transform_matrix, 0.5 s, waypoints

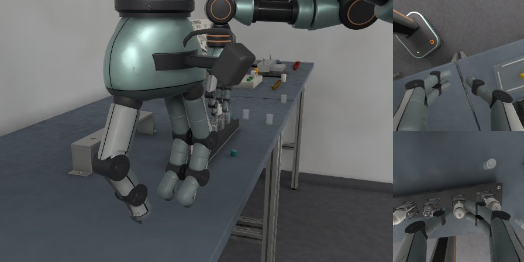R 371 -353 932, 0 -1 -100, -35 -93 1, 24, tips 0 -21 146, 12 20 146, -12 20 146. L 421 333 1013, 0 0 -100, 60 80 0, 26, tips 0 22 146, 12 -21 146, -12 -21 147. Base. Camera 374 656 1164, 5 -96 -28, -100 -5 0
right matrix: 0.935 -0.355 0.003 0.371 -0.355 -0.935 -0.008 -0.353 0.005 0.007 -1.000 0.932; gripper: 0.024; thumb: 0.000 -0.021 0.146; index: 0.012 0.020 0.146; middle: -0.012 0.020 0.146
left matrix: -0.799 0.601 0.000 0.421 0.601 0.799 -0.002 0.333 -0.001 -0.001 -1.000 1.013; gripper: 0.026; thumb: 0.000 0.022 0.146; index: 0.012 -0.021 0.146; middle: -0.012 -0.021 0.147
base: 0.000 0.000 0.000

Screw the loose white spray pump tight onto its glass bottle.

right matrix: 0.685 0.728 -0.001 0.369 0.728 -0.685 -0.006 -0.353 -0.005 0.003 -1.000 0.933; gripper: 0.025
left matrix: -0.799 0.601 0.000 0.421 0.601 0.799 -0.002 0.333 -0.001 -0.002 -1.000 1.013; thumb: 0.000 0.022 0.145
